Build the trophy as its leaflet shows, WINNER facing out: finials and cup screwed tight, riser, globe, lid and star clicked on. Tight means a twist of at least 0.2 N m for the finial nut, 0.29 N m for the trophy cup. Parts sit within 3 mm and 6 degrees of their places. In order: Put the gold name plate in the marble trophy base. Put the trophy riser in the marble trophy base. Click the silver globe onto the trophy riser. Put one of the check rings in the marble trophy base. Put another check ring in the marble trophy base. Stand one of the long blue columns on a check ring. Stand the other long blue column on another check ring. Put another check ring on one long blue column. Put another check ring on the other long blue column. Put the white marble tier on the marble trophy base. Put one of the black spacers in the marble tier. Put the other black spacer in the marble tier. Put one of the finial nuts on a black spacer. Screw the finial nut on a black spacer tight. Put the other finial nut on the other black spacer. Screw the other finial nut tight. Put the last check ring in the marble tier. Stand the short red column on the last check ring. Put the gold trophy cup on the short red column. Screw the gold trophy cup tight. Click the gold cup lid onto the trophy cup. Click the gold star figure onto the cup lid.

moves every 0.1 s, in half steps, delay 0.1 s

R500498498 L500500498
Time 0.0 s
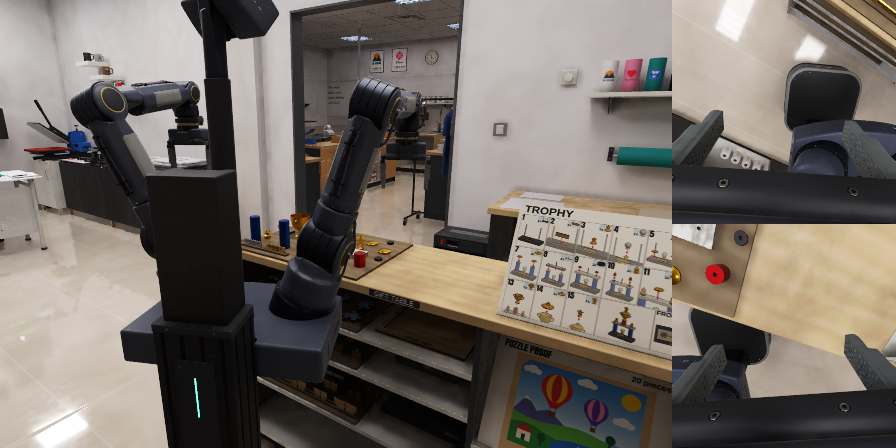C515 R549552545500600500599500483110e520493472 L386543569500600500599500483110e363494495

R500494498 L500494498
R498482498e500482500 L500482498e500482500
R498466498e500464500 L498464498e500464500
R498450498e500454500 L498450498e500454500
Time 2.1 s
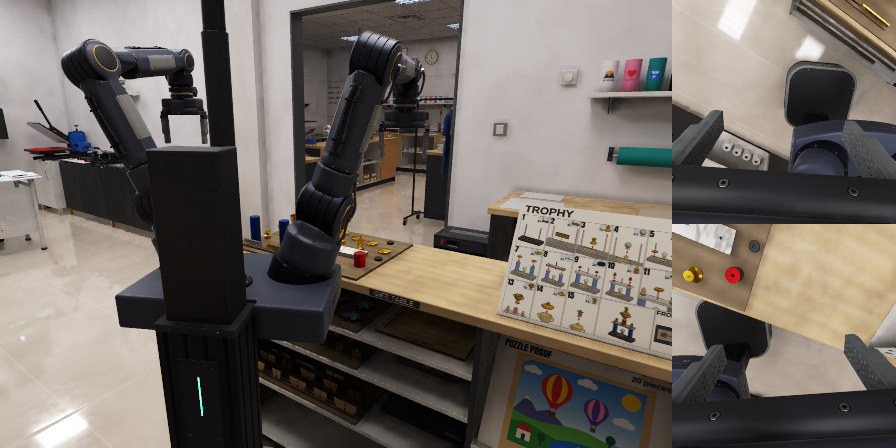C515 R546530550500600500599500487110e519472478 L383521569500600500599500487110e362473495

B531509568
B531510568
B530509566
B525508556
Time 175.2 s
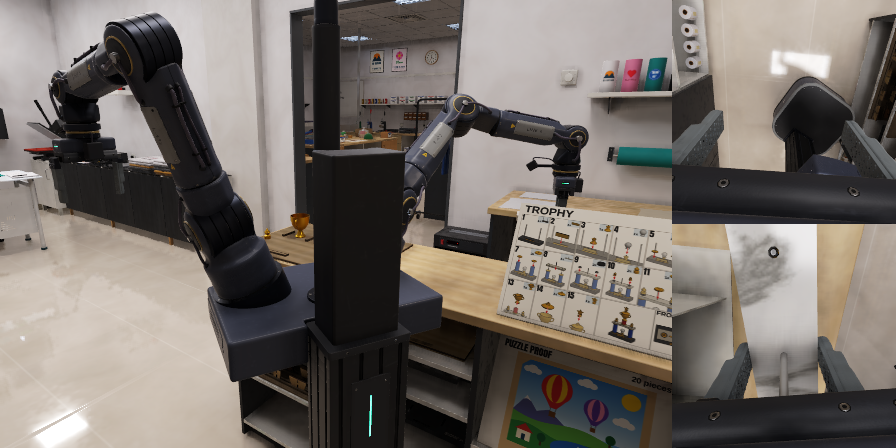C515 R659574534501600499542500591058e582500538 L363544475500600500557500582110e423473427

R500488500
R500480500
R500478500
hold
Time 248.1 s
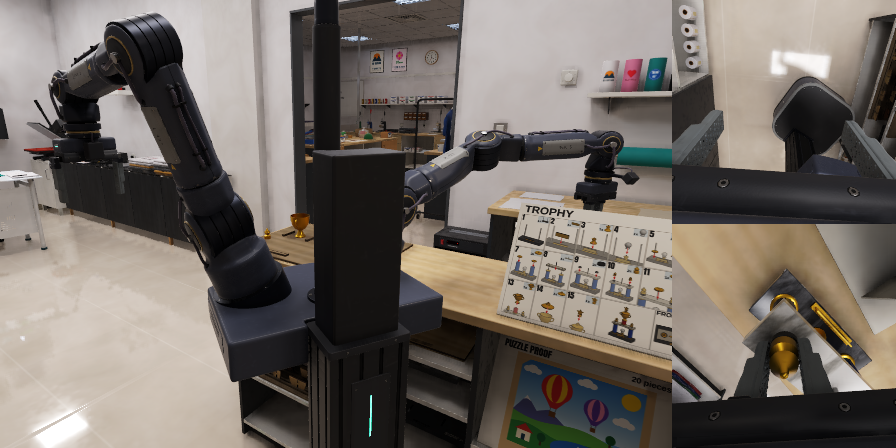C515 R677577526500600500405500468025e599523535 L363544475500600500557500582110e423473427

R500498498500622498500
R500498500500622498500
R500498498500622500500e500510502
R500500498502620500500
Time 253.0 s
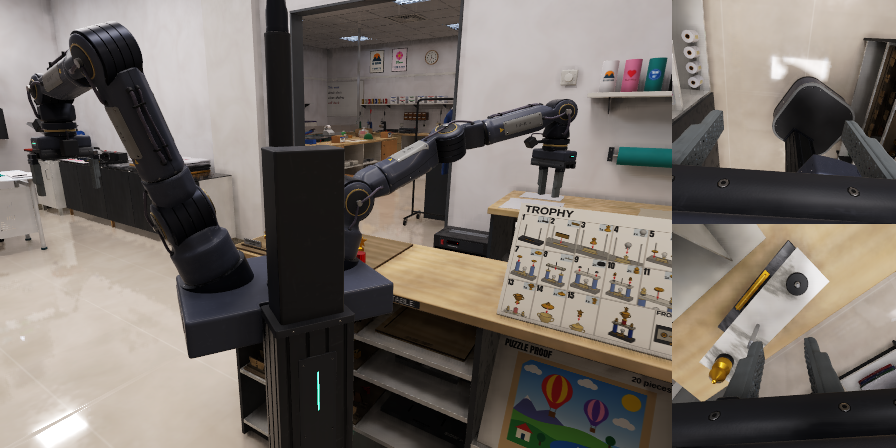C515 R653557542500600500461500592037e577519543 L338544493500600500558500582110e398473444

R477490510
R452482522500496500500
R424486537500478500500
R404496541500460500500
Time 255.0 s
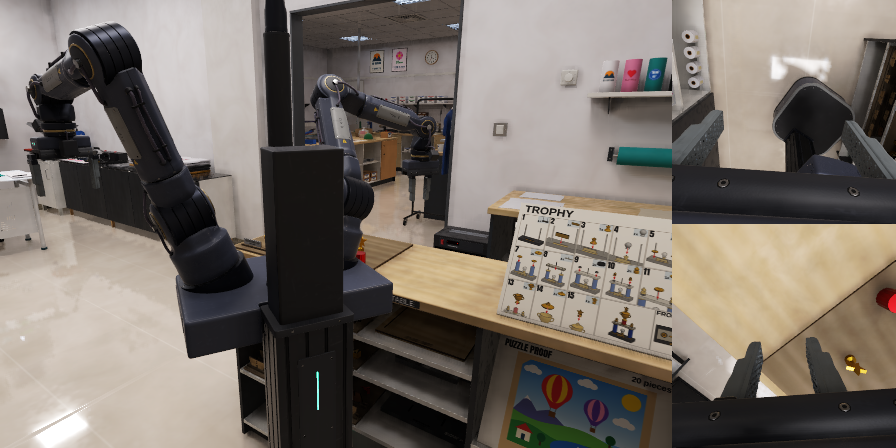C515 R564568580501600500408501461040e492485561 L338544493500600500558500582110e398473444

R402514541500444502500
R398518541500442502500e443500469
R400520543500444500500e448502471
R399520547500444500500e456502472
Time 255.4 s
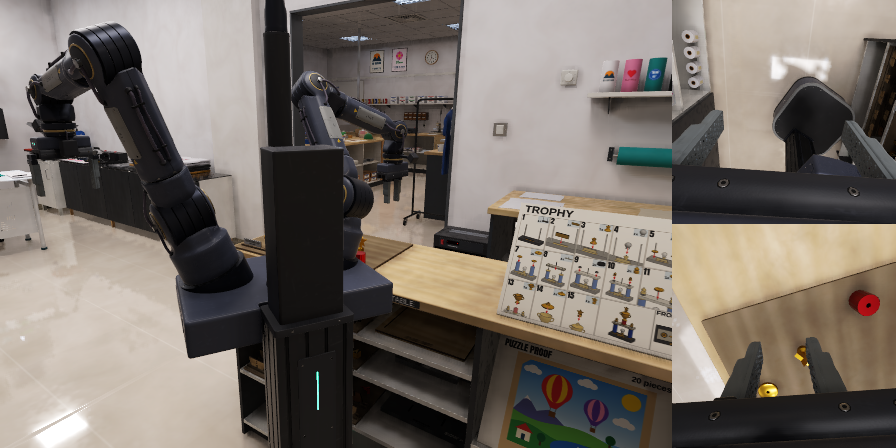C515 R543572589501600500431500428040e479484554 L338544493500600500558500582110e398473444

R402518545500444502500e466500473
R402518541500444502500
R402520541500444502500
R402522539502444500500
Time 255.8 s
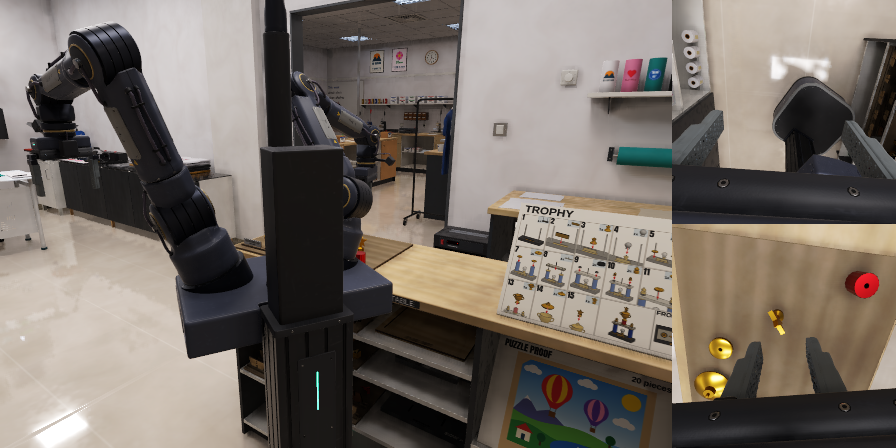C515 R522576598500600500466500406040e471485549 L338544493500600500558500582110e398473444

R400522543502444500500
R400520543500444502500
R400518545500444502500
R406516542500444502500e477518506
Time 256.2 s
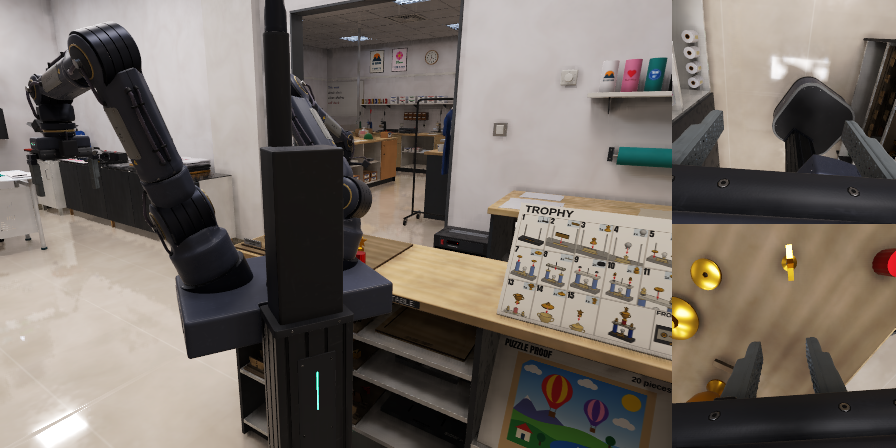C515 R501581607501600500506500400040e466487547 L338544493500600500558500582110e398473444

R404514543502442502500e475522510
R405514546502444502500
R405516550500446500500
R405520550500444500500
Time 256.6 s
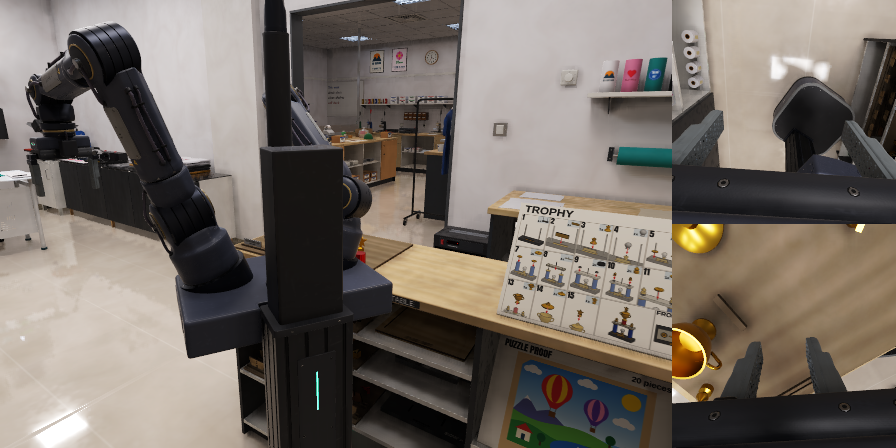C515 R480584617500600500545500411040e461491549 L338544493500600500558500582110e398473444

R405520548500444502500
R404518545502442502500
R402520541502444502500
R402524537502444502500
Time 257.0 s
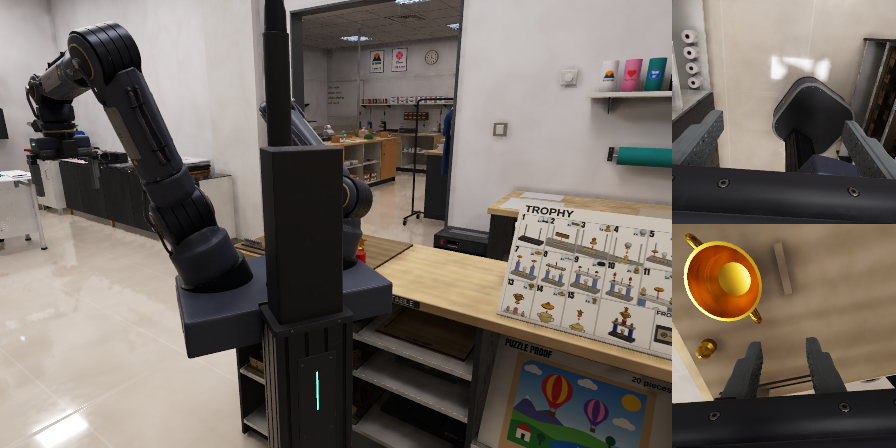C515 R460588627500600500576500436040e458498555 L338544493500600500558500582110e398473444

R404532538500444500500e477562536
R406542540500446500500e476576542
R417552535500458502500e480578540
R433556528502472502500
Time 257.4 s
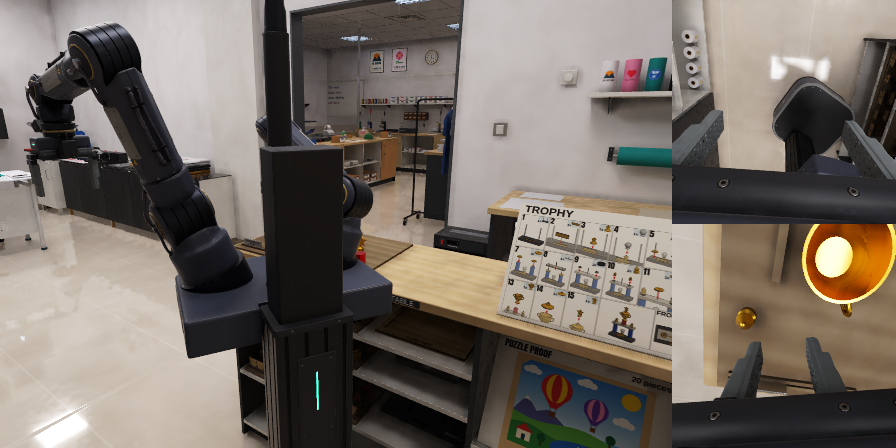C515 R439595635501600500596499471040e453511562 L338544493500600500558500582110e398473444

R458550516
R485538509
R500522504
hold
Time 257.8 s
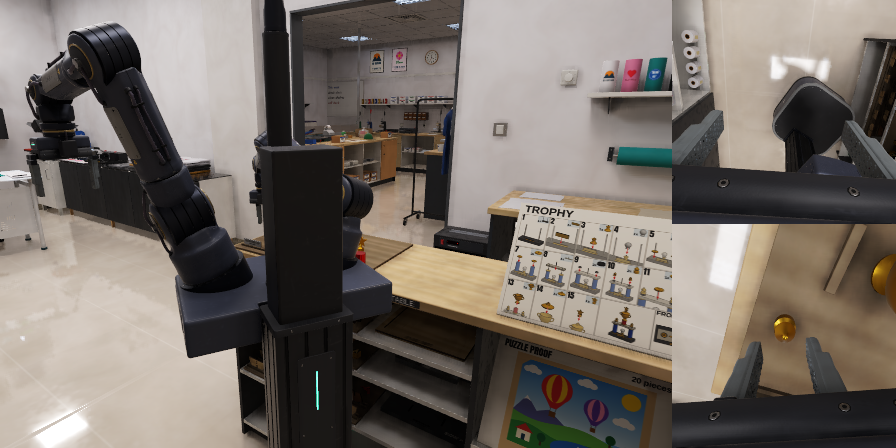C515 R429605639500600500599500483040e451522568 L338544493500600500558500582110e398473444

hold
R502498498500500500500
hold
R504498498
R504502498
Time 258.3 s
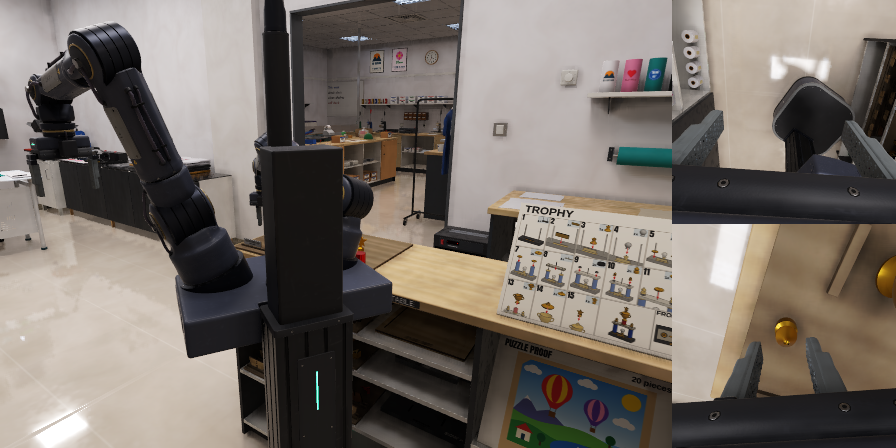C515 R429607639500600500599500483040e451523568 L338544493500600500558500582110e398473444

R504518500500498500500
R504538502
R504544502
R502538500500500502500
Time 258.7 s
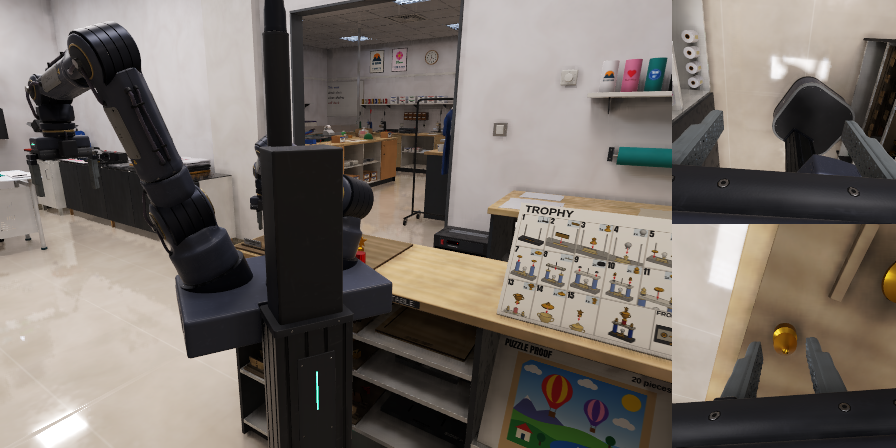C515 R430612640500600500599500484040e451525569 L338544493500600500558500582110e398473444

R502534498
R504530496
R504518498
hold
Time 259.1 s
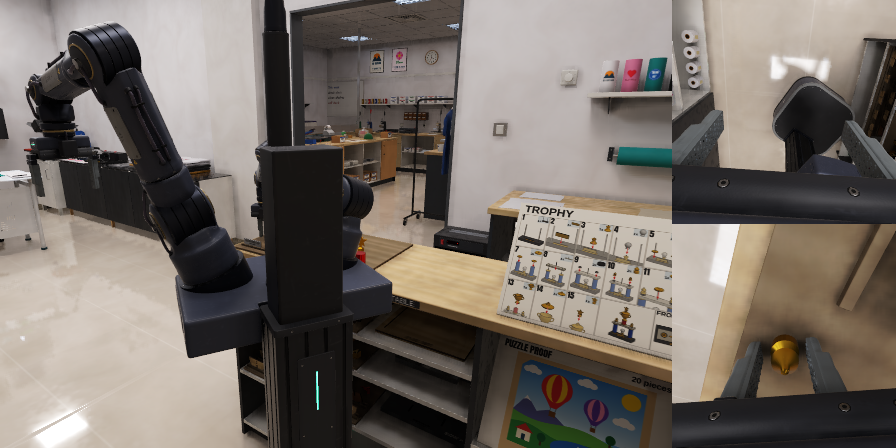C515 R430619639500600500599500484040e451529570 L338544493500600500558500582110e398473444

hold
R502498498500500500460
hold
hold
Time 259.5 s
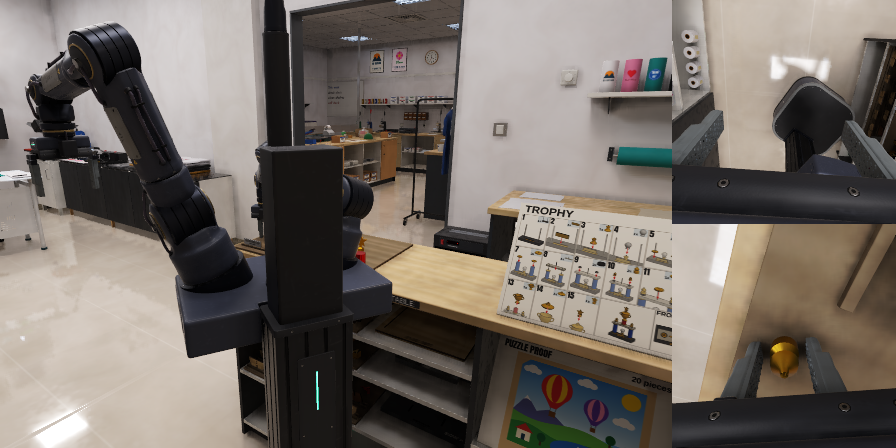C515 R430619639500600500599500484039e451529571 L338544493500600500558500582110e398473444

hold
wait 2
R502494500
R502474500
R502452500
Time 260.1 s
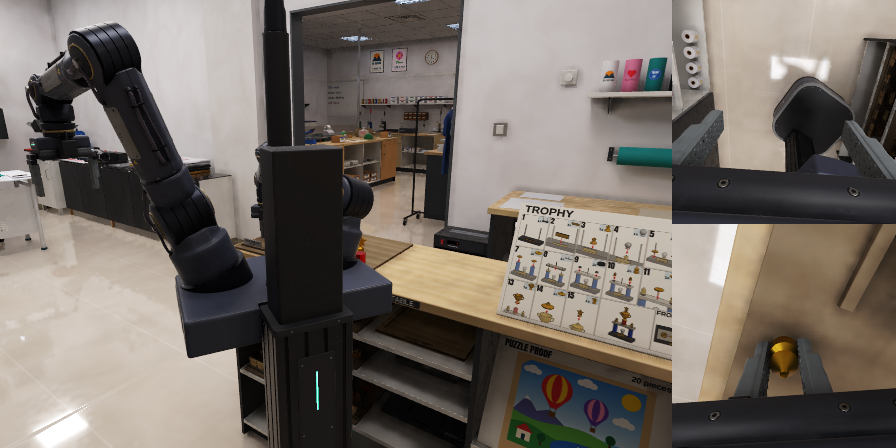C515 R430619639500600500599500484025e451529571 L338544493500600500558500582110e398473444

R502446498
R502454498
R502474498
R502490498
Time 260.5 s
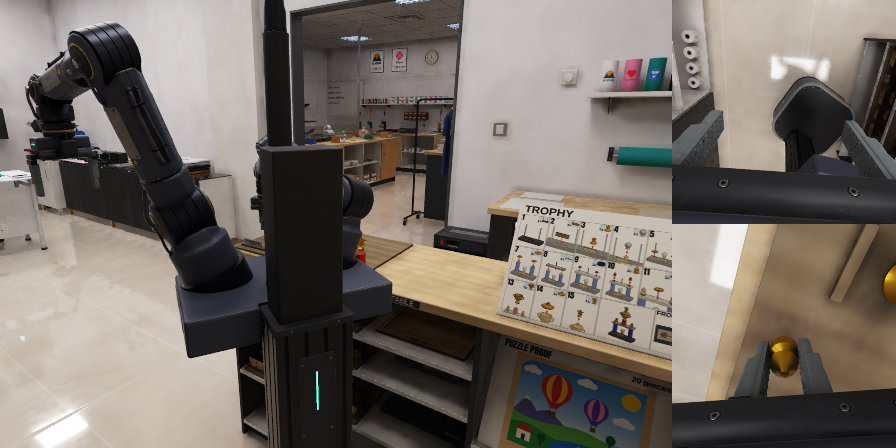C515 R430610640500600500599500484025e452524569 L338544493500600500558500582110e398473444

hold
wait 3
R506500499
hold
hold
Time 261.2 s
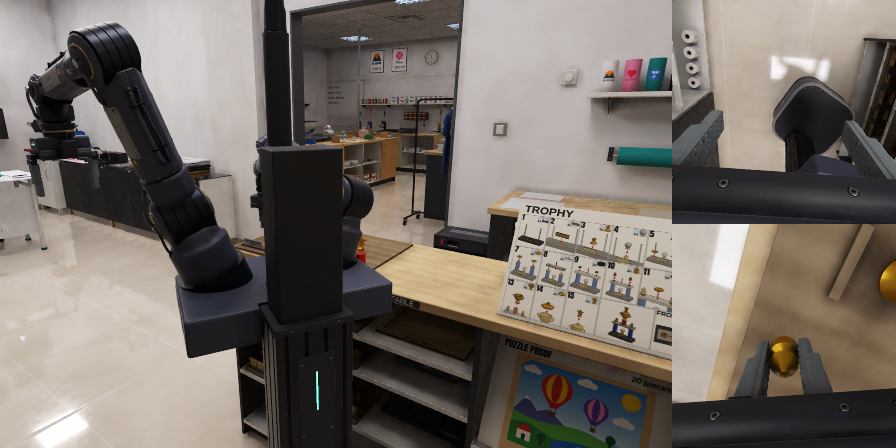C515 R430609639500600500599500484025e452524569 L338544493500600500558500582110e398473444

hold
R510472497
R520444496500498500500e507466487
R545426492502494500500e514444481
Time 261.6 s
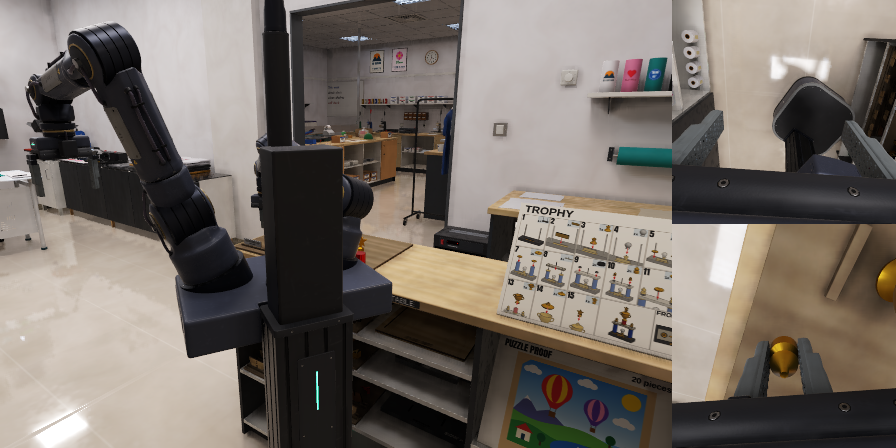C515 R431607639500600500599500484025e452522569 L338544493500600500558500582110e398473444

R567426488500488500500e524434478
R588434486500486500500e534432481
R600444485498484500500e540436484
R610456486498484500500
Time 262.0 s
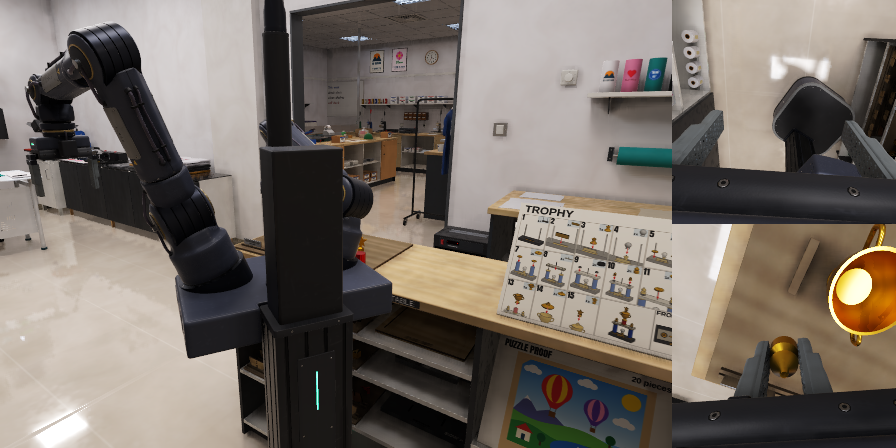C515 R443593638499600500600501491025e457509564 L338544493500600500558500582110e398473444

R616464488500484500500
R614474486500486500500
R614478484500486498500
R616484482500486498500
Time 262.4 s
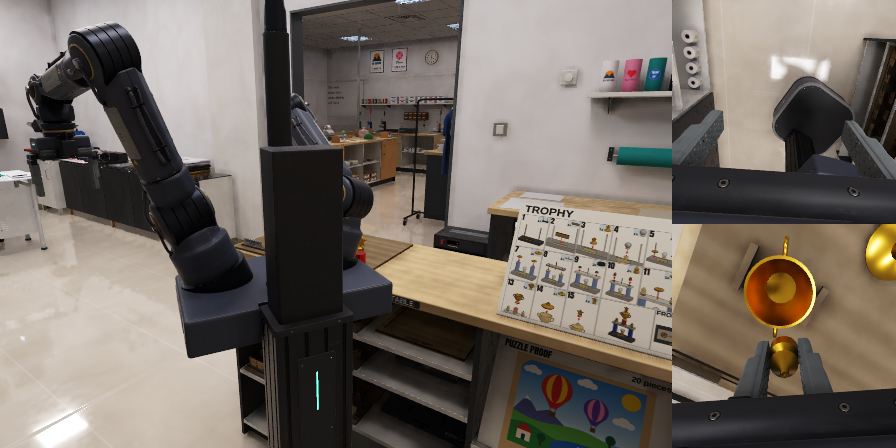C515 R466586635499600500600501502025e467497562 L338544493500600500558500582110e398473444

R618488485500484500500e552472501
R620488487500484500500
R616484486500486500500
R614482486500486498500
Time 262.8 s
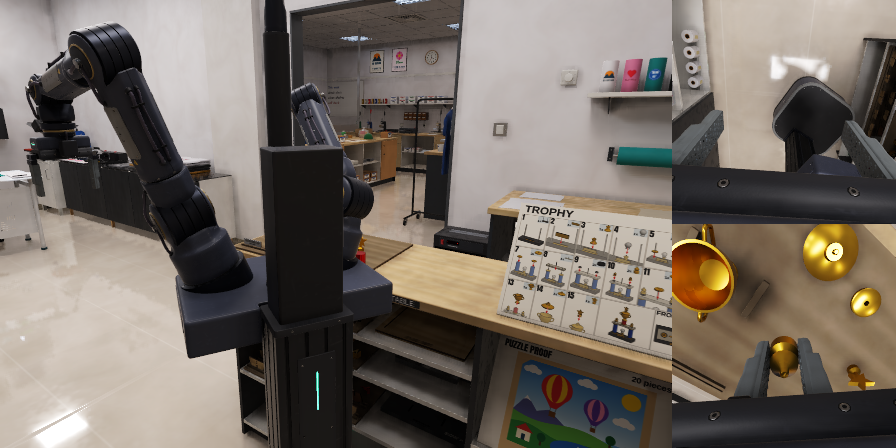C515 R492582632499600500599501515025e482489562 L338544493500600500558500582110e398473444

R612482486500484498500
R614484480500484500500
R613484474500486500500e556486497
R611482470500486500500e553486493
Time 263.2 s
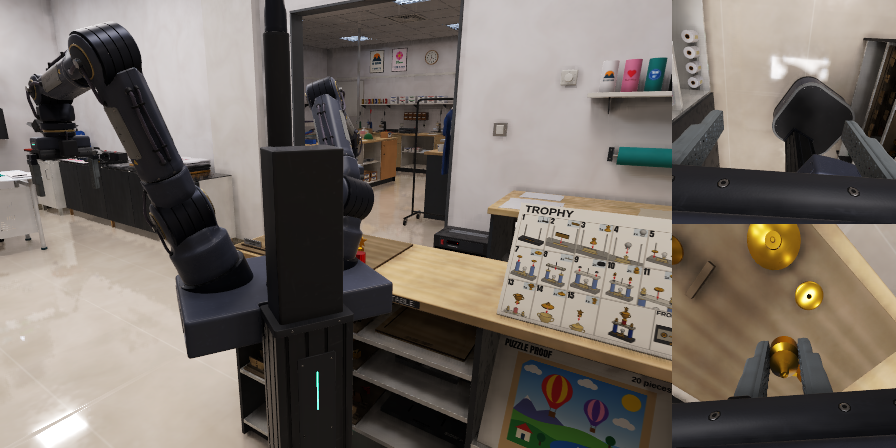C515 R513580629499600500597501524025e492486562 L338544493500600500558500582110e398473444

R608480466500486500500e553486491
R608482462500484500500
R606484457500484498500
R602484455500486498500
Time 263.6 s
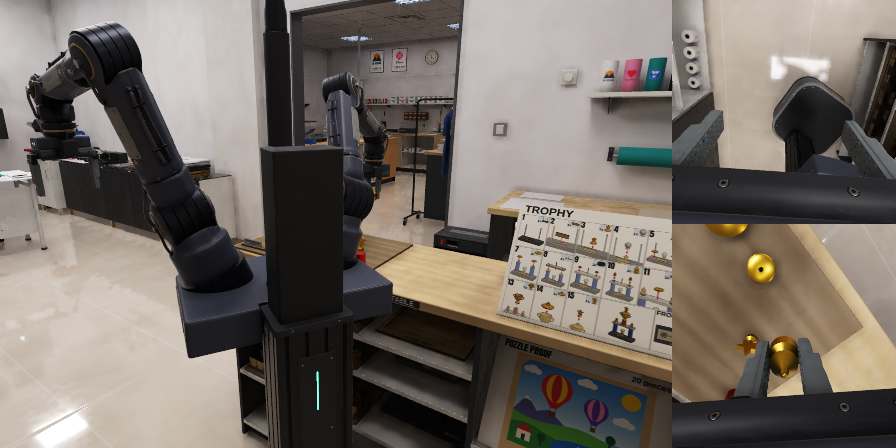C515 R536576623499600500594501534025e504483560 L338544493500600500558500582110e398473444

R601482453500486500500
R599484449500486500500
R596488442500484500500
R594488436500484498500e540496482
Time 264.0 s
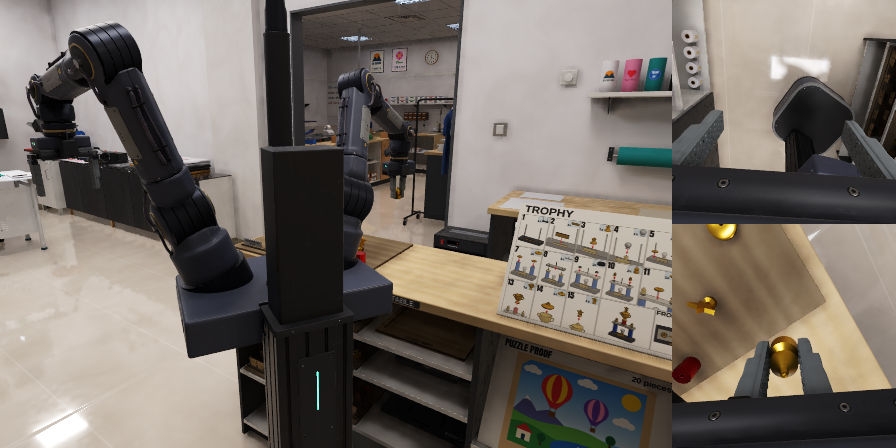C515 R557573614499600500590501544025e515481556 L338544493500600500558500582110e398473444

R594488434500484498500
R594490436500486500500
R596492436500486500500
R589490432500486500500
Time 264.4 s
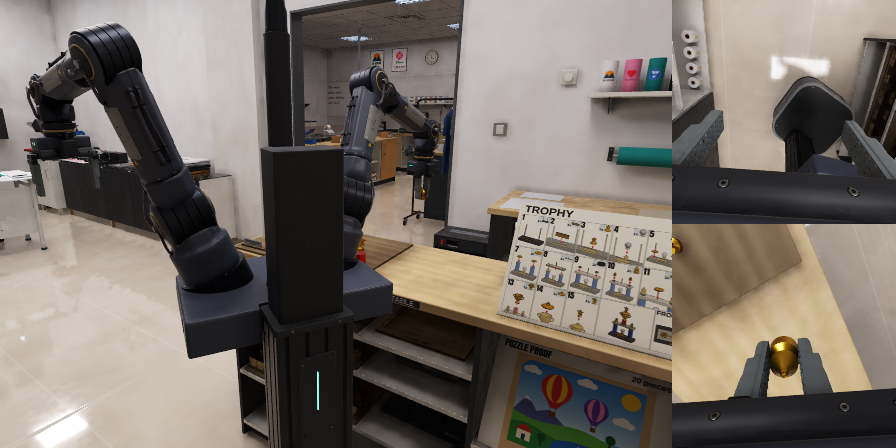C515 R576571601499600500584501554025e524480553 L338544493500600500558500582110e398473444

R585488425500484498500
R581488425500484498500
R585490423500484500500
R585490423500486500500e537518507
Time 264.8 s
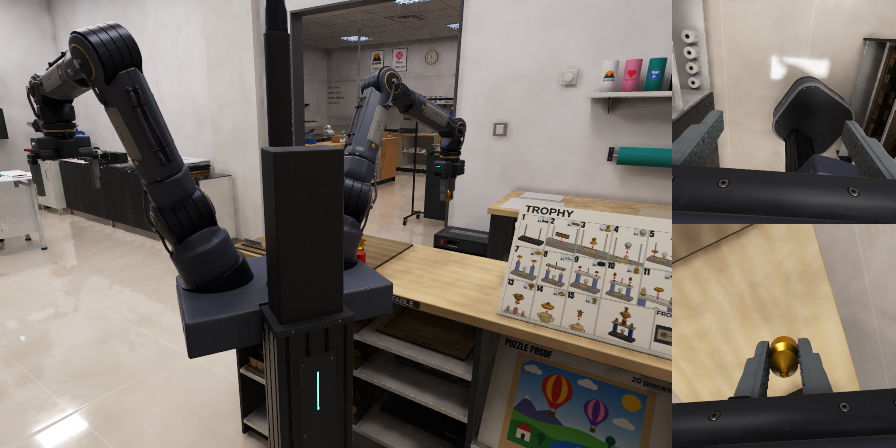C515 R594569586500600500578500563025e532481550 L338544493500600500558500582110e398473444

R587490422500486500500
R587488422500484498500
R585490421500484498500
R581490421500486498500
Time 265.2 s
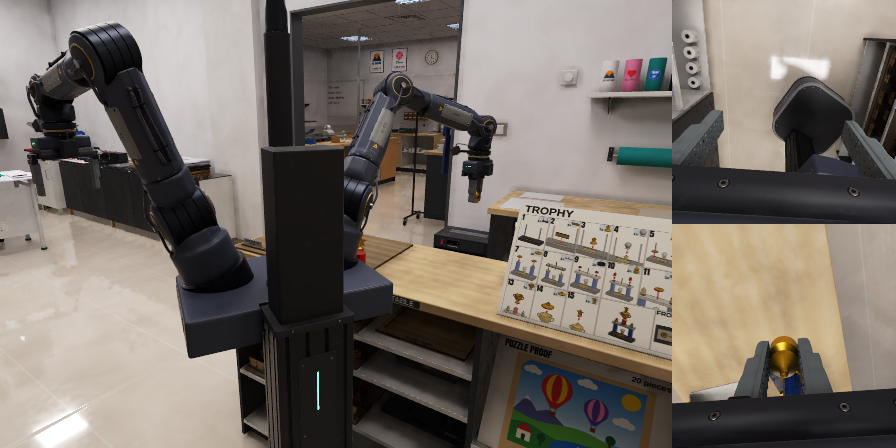C515 R612567571499600500570501571025e541485551 L338544493500600500558500582110e398473444

R579494421500486500500
R579496421500484500500
R577500423500486500500
R566504436500492498500
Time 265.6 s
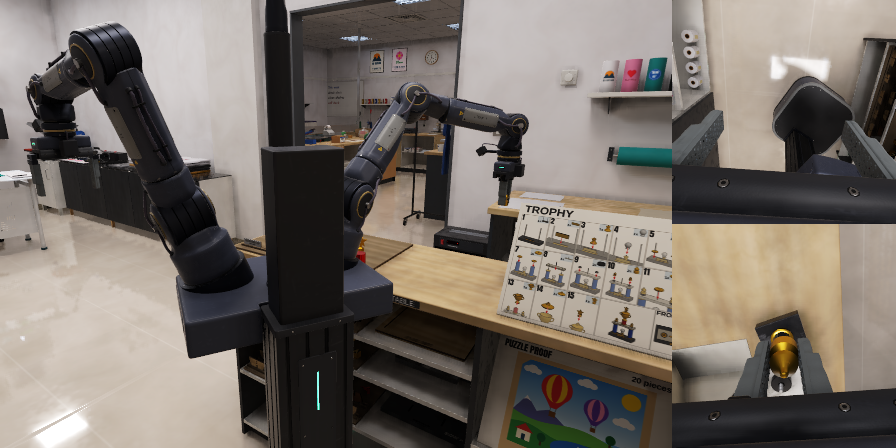C515 R629566555499600500562501578025e553493550 L338544493500600500558500582110e398473444

R551510450
R531520471e530530499
R513526487
R502518496
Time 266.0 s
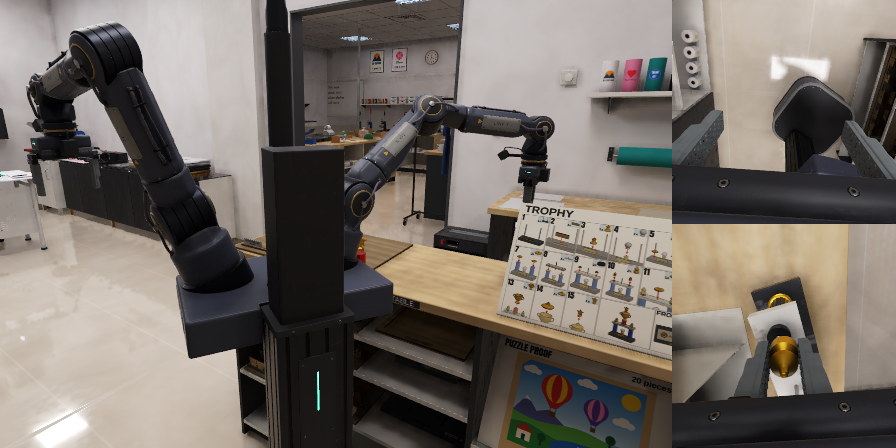C515 R641568544499600500559500581025e563500547 L338544493500600500558500582110e398473444

R498506498
hold
hold
hold
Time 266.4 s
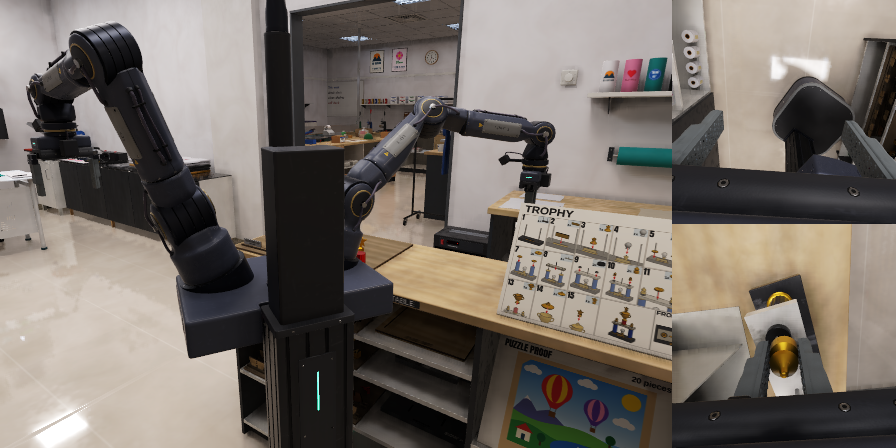C515 R641571544500600500559500581025e564502548 L338544493500600500558500582110e398473444

hold
R496496500
R494496499
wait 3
R498504496
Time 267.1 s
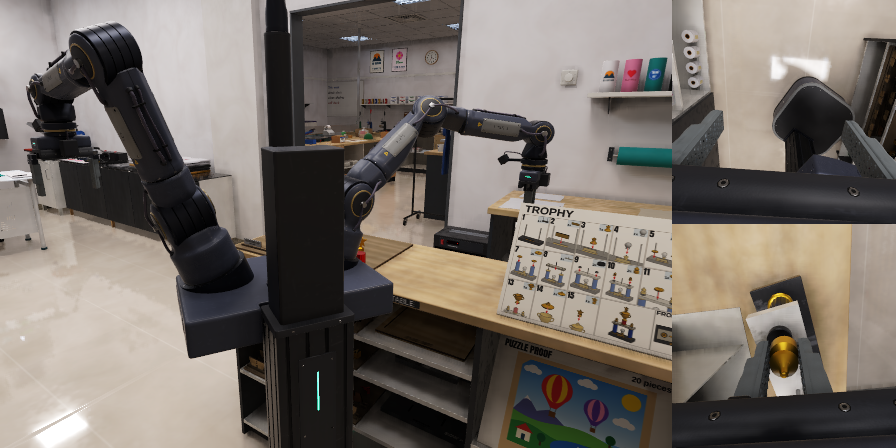C515 R640571544500600500559500581025e563501548 L338544493500600500558500582110e398473444

R499506492
R499506492
R498504496
R498504500
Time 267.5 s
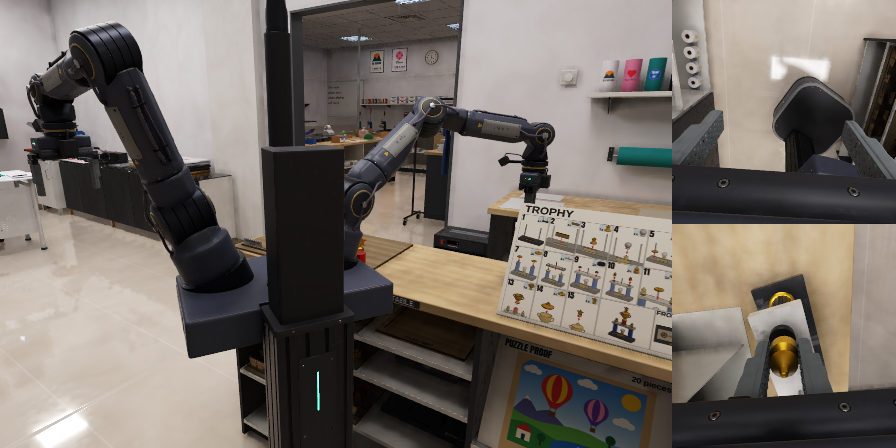C515 R640572543500600500559500580025e563501548 L338544493500600500558500582110e398473444

R500506500
R500508500
R500510498
R500514498
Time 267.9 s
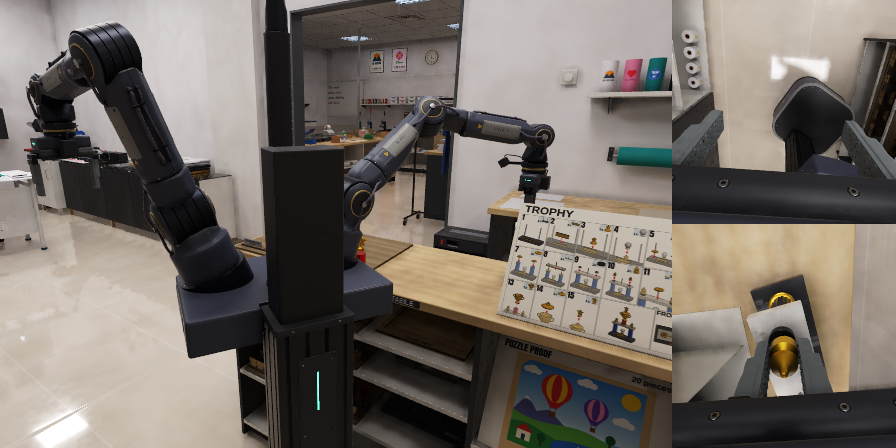C515 R641573543500600500559500581025e564502548 L338544493500600500558500582110e398473444

R500516498
R500520498
R500522498
R500520498
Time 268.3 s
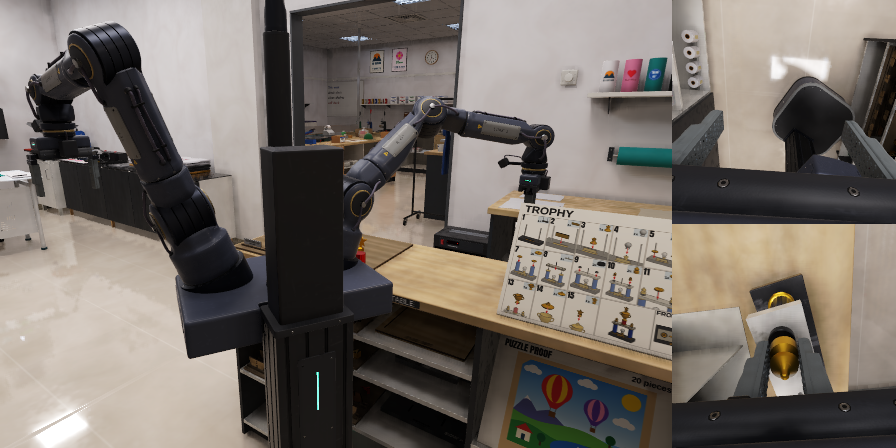C515 R641573543501600500559500581026e564502548 L338544493500600500558500582110e398473444

R500516498
R500514498
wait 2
R498508498
R498500498
R498494498
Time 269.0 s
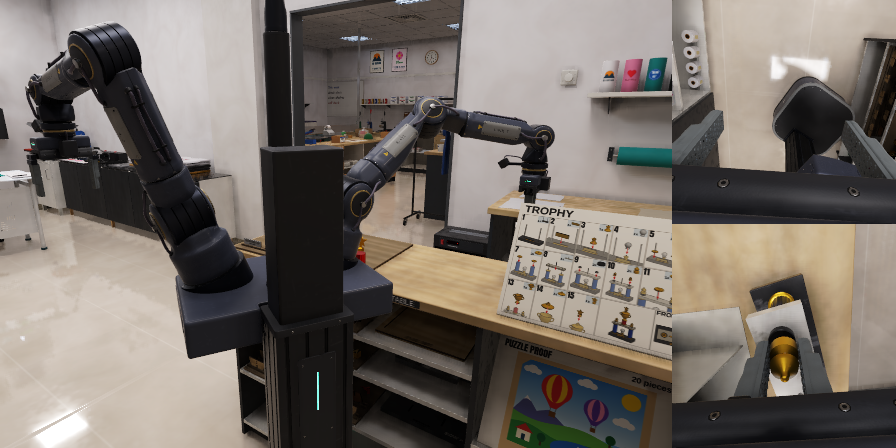C515 R641574543500600500559500581025e564502548 L338544493500600500558500582110e398473444

R498488500
R498486500
hold
hold
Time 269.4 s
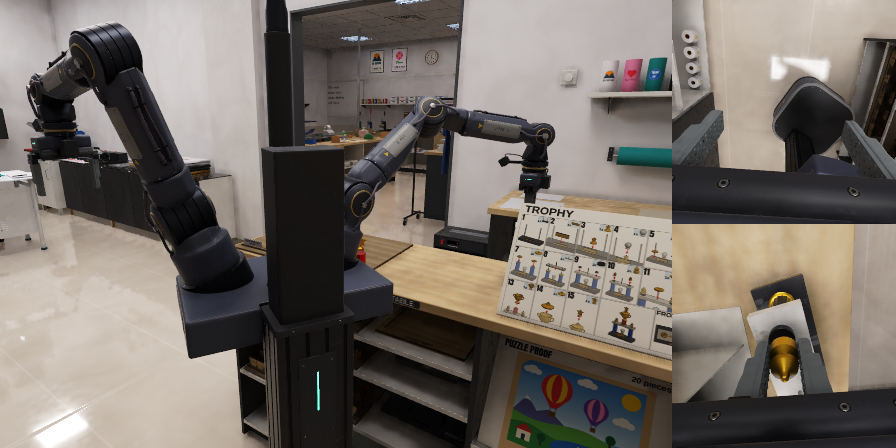C515 R641572543500600500559500580025e563501548 L338544493500600500558500582110e398473444

hold
R496500498
R494502497
R496504498
R498508500500500502500
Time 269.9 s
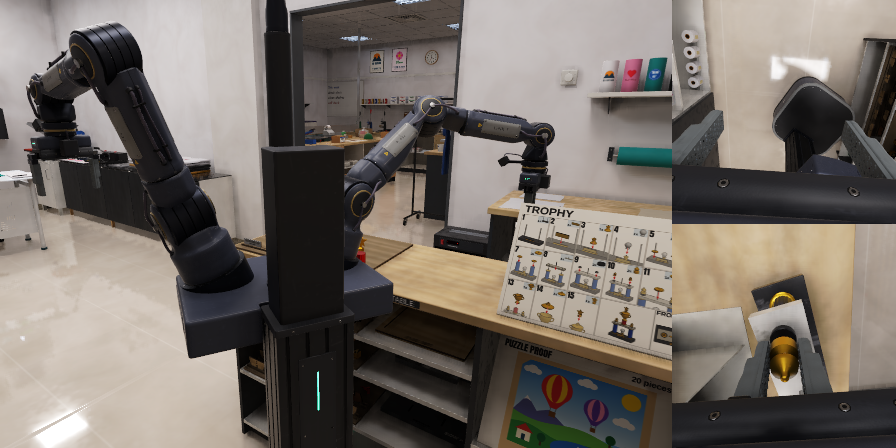C515 R640572543500600500559500580025e563501548 L338544493500600500558500582110e398473444

R500510500
R500512500
R500510500
R500514500
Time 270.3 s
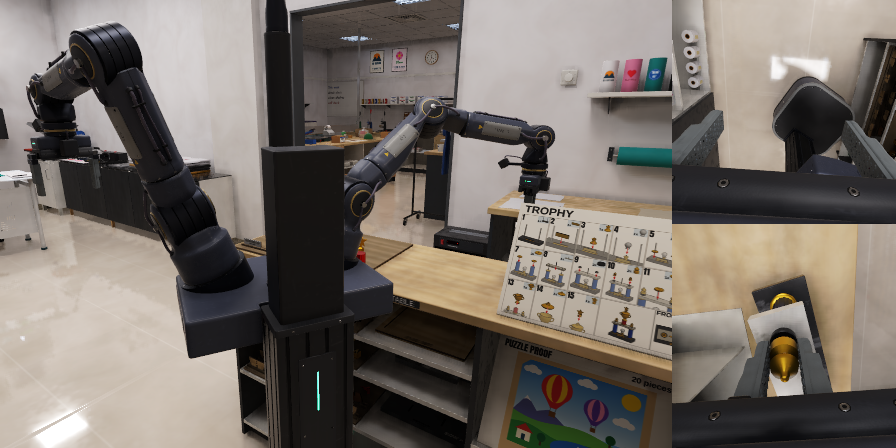C515 R640574543499600500559501580025e564502548 L338544493500600500558500582110e398473444

R500510500
R500508502
R498506502
R498502502
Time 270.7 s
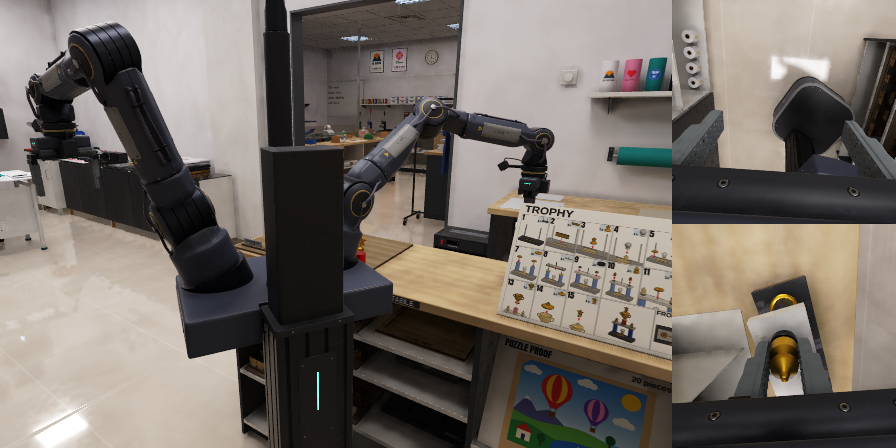C515 R640576543499600499559501580025e564502548 L338544493500600500558500582110e398473444

hold
hold
hold
R500500502500528500500
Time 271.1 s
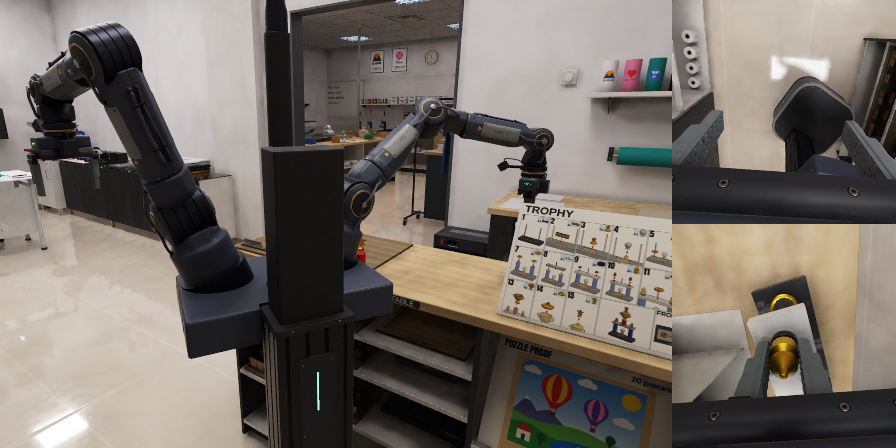C515 R640576543499600499559501580025e564502548 L338544493500600500558500582110e398473444

R500500502500560500500
R500502502500592500500e500516518
R502502502500612500500
R502502502500622500500
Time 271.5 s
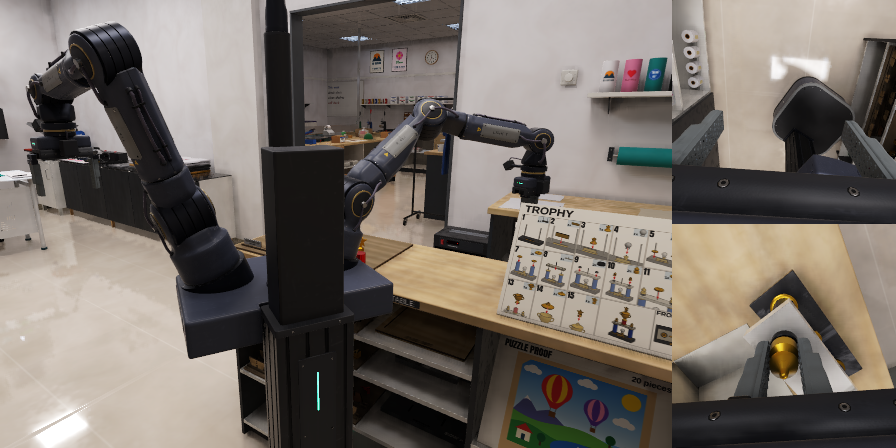C515 R640576543499600500590501544025e564503550 L338544493500600500558500582110e398473444

R502502500500622500500
R502502500500622500500e500518520
R502502500500624500500
R502500500500624500500
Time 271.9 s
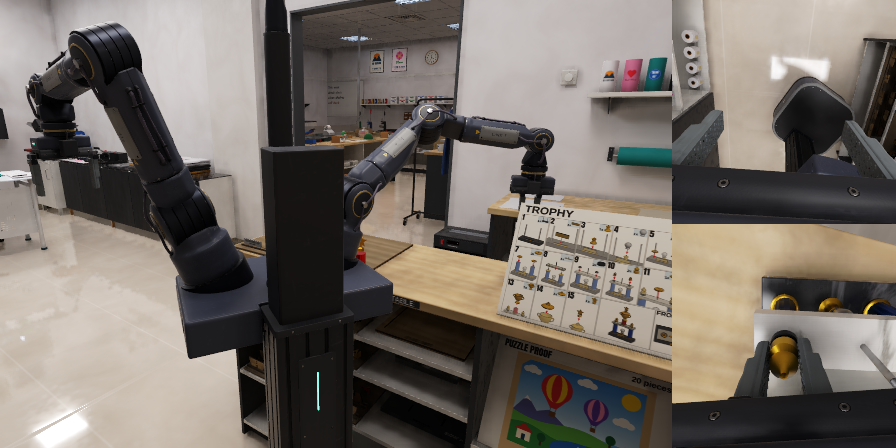C515 R640576543499600500587501451025e564507554 L338544493500600500558500582110e398472444

R500500500498626500500
R500500500498622500500e500520518
R500500500500624500500
R500500500500622498500
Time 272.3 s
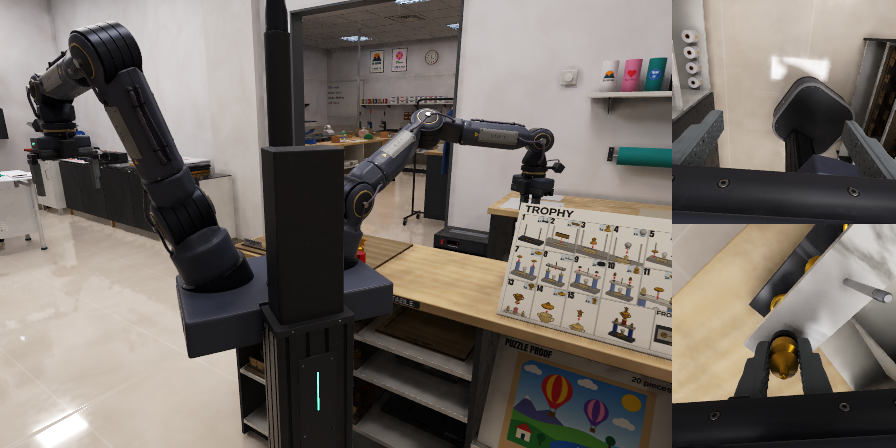C515 R640576543499600500528500404025e564509556 L338544493500600500558500582110e398472444

R500500500500624498500e501520516
R500500500500622500500
R500500500500624500500
R500500500500622500500e501518512
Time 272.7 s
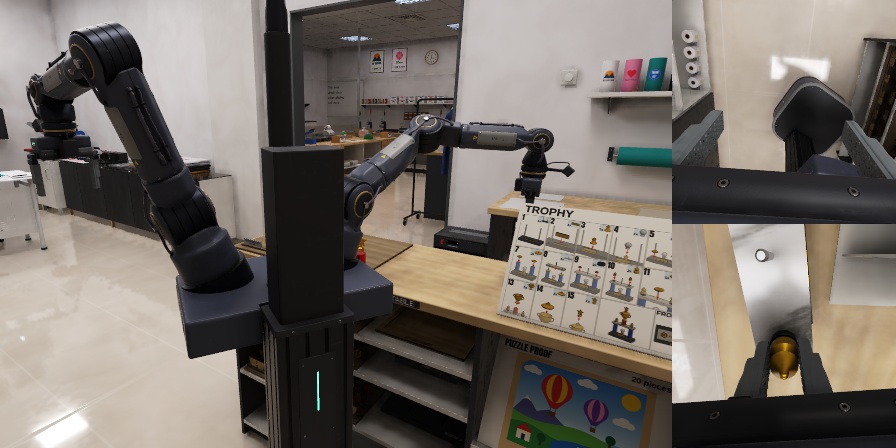C515 R640576543500600500436500423025e564514559 L338544493500600500558500582110e398473444

R500500500498622500500
R500500500498622500500
R500500500500622500500e501522512
R500500500500622500500
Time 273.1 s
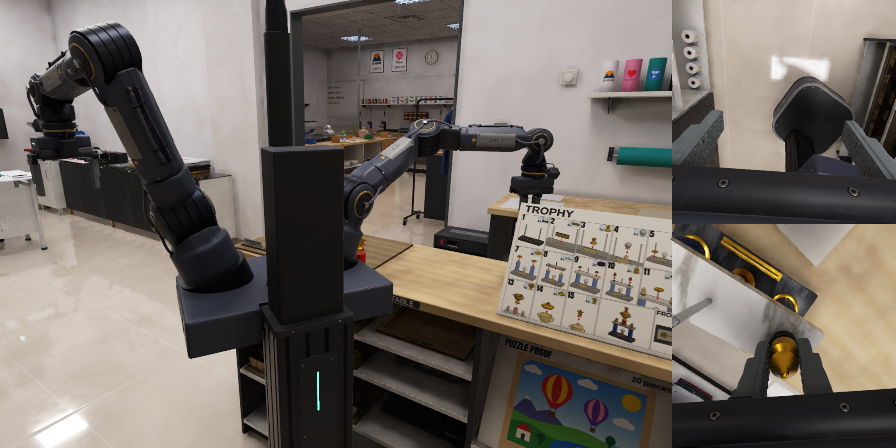C515 R640576542500600500401500490025e565516561 L338544493500600500558500582110e398473444

R500500500498622500500
R500500500498624500500
R500500500500624500500e501518508
R500500500500620498500
